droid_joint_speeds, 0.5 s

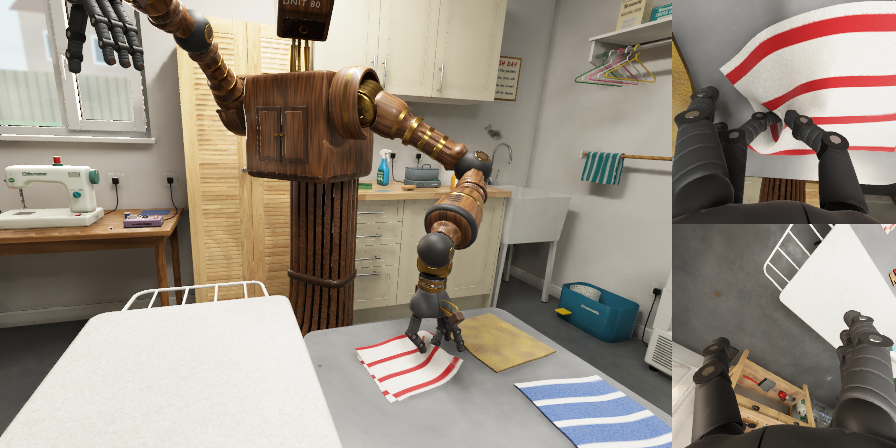R joints 111 -21 3 8 -112 -67, 675 14 1334, 0 0 -100, 0 100 0, 126, tips 0 -75 145, 23 74 147, 0 74 147, -23 74 147. L joints -29 61 99 57 -66 146, 317 531 761, -1 0 -100, 73 -68 -1, 0, tips 0 8 144, 23 -78 145, 0 -9 146, -23 -77 145. Torso joints 806. Camera 1037 668 1220, -86 -45 -24, -47 88 3

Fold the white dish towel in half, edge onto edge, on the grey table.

[0.02, 0.00, -0.04, 0.01, 0.02, 0.00, 0.00, 0.000, 0.000, 0.000, 0.000, 0.000, 0.000, 0.000, 0.000, 0.000, 0.000, 0.000, 0.000, 0.00, 0.00, 0.01, -0.01, -0.01, 0.01, 0.49, 0.000, 0.098, 0.014, 0.000, -0.043, -0.028, 0.000, -0.109, 0.025, 0.000, -0.046, -0.028, 0.000]
